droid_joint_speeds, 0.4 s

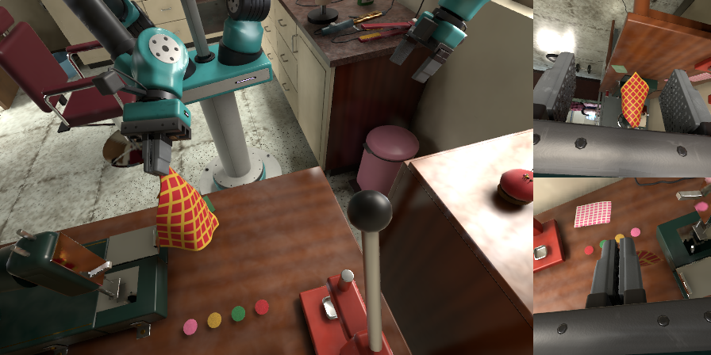R joints -10 39 105 -126 44 -50, 783 -157 297, 83 -28 -47, -33 -95 0, 2. L joints 16 37 73 11 75 -111, 642 432 235, -2 -53 -85, 100 -3 -1, 78. Camera 1113 -47 599, -62 12 -78, 32 94 -11

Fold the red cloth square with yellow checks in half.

[0.01, 0.00, 0.00, -0.02, -0.01, -0.01, 1.00, 0.00, 0.00, 0.00, 0.00, 0.00, 0.00, 0.17]
